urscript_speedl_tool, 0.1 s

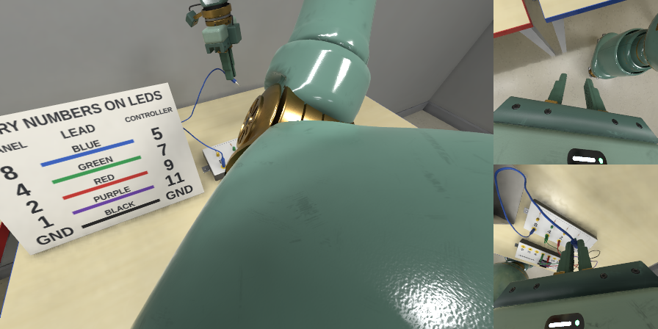R -46 259 551, 16 99 -5, 29 0 96, 9. L -302 308 -301, 2 93 38, 100 0 -5, 34. Base. Head -82 50. Camera 493, 0 77 64, 100 0 0

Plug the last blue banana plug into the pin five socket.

speedl(in_tool([0.000, 0.000, 0.000, 0.00, 0.00, 0.00]), a=5) # right
rq_move(255) # right
speedl(in_tool([0.000, 0.000, 0.000, 0.00, 0.00, 0.00]), a=5) # left
rq_move(176) # left
set_base([-0.090, 0.202, -0.19])
set_head([0.00, 0.00])
